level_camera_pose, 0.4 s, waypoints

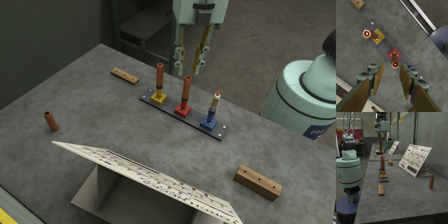R 92 461 580, -1 100 0, 99 1 14, 39. Base. Camera 699, 5 76 65, 100 -6 0
R523615395499600500599501514039 B500500500

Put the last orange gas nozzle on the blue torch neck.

R499618390500600500599500514042
